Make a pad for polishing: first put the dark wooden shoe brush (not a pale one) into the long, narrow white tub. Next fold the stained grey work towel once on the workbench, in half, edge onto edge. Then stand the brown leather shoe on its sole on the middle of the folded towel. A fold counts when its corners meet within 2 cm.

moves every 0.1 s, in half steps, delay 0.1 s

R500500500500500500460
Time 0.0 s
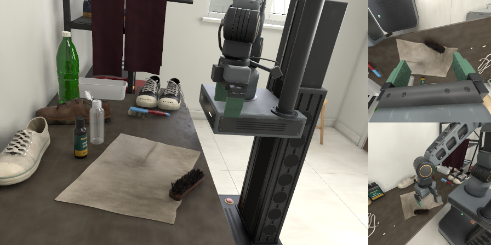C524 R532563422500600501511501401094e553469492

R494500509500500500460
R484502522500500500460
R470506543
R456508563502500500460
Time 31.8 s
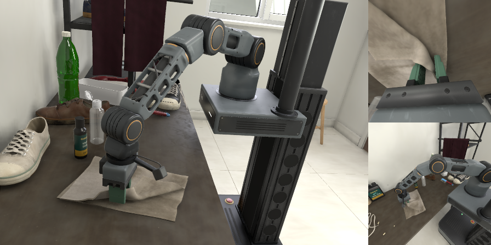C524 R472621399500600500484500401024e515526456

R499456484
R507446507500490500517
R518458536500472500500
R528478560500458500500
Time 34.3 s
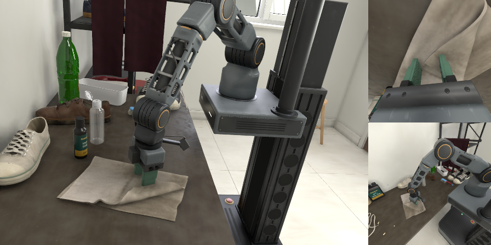C524 R485621420497600506549507413041e520506462

hold
R500502500
R500502500502500500490
R500502500502500500490
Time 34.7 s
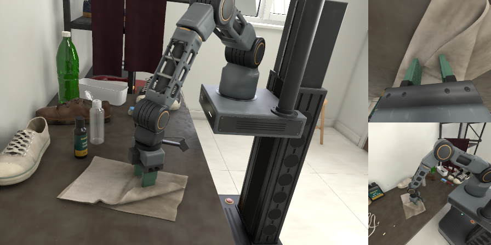C524 R485621420497600505549506413040e519506462

R500502500500500500490
hold
R500502502500500500496
R502502500
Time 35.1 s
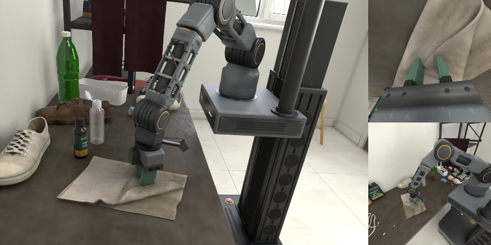C524 R485621420497600505549506413031e519506462

R503502496502500500490
R503502494
R503502494
R503500496
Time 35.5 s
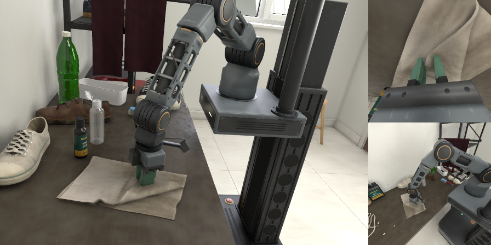C524 R485622419497600506549507413021e520507461

R505498497
hold
R500500498
hold
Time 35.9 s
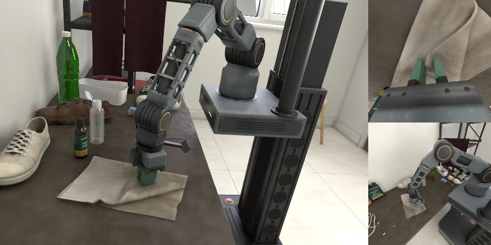C524 R486621419497600506549507413021e520507461

hold
R502494500493500495500
R504490499487500494490
R503490496491500496490
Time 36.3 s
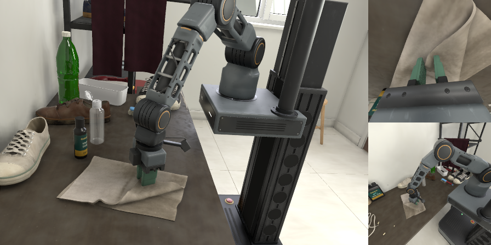C524 R486621418499600503549503413021e520506462

R503492494496500497490
R503496492498500498481
R505498493500500500500
hold
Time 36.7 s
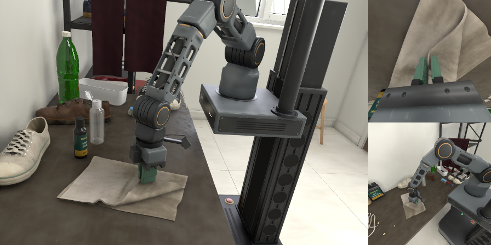C524 R487619417501600499550499413011e520505463

hold
hold
hold
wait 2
R504486491
